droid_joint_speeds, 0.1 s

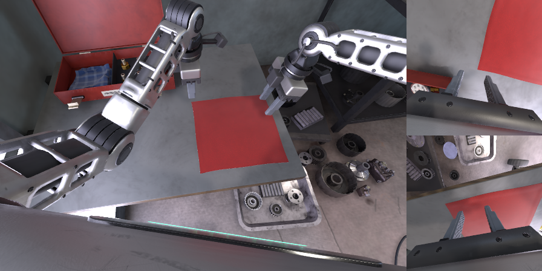R joints 74 31 -94 74 -86 68 -66, 502 -126 38, -7 24 -97, -96 -27 0, 47. L joints 39 0 -24 78 13 -111 -50, 512 103 65, 7 2 -100, -96 -27 -7, 48. Torso joints 460. Base. Head 8 60. Camera 106 9 496, 50 7 -87, 14 -99 0

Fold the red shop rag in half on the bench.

[0.17, -0.46, -0.15, -0.47, -0.24, 0.21, 0.13, 0.57, -0.11, -0.06, -0.06, -0.01, -0.03, 0.03, 0.07, 0.57, 0.000, 0.000, 0.000, 0.00, 0.00, 0.00]
